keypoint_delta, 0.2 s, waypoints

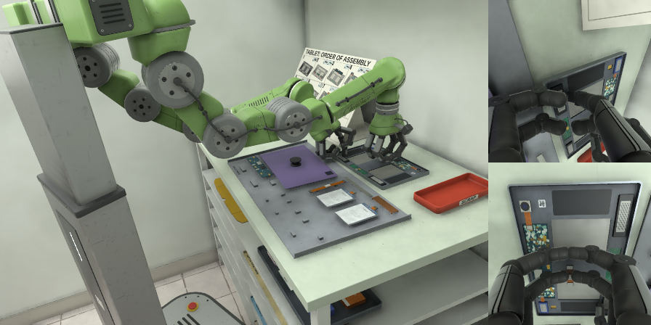R 353 514 940, 1 100 0, -93 1 -37, 0, tips 18 -6 129, 18 4 129, -18 9 131, -18 -9 131. L 254 522 1027, 53 85 -1, 83 -52 19, 0, tips 0 0 147, 18 -11 108, -18 -11 108, -18 11 109. Base. Camera 540, -6 45 89, 99 12 0

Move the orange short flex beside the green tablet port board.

R493502474498500499498500499t500508495i500488492m500484489r500516489 L500517500495503501494502501t504495499i500500500m500500500r500500500 B500500500
